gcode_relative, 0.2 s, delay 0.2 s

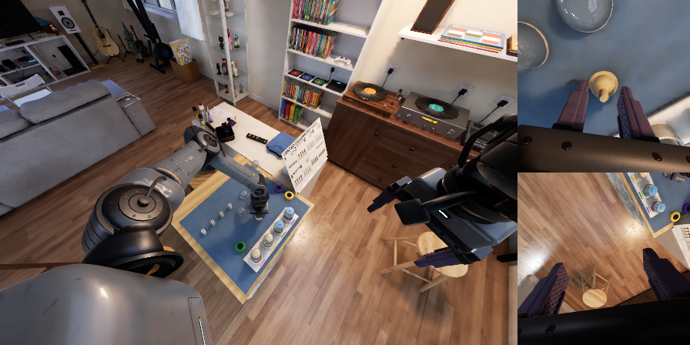R 461 47 1424, 0 0 -100, 0 100 0, 94. L 347 402 814, 0 0 -100, 91 -40 0, 38. Base. Camera 191 66 1737, 25 53 -81, 91 -42 0

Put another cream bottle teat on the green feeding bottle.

T2 G91 G1 X0.0 Y0.0 Z0.0 A0.0 B0.0 C0.0 S5.2
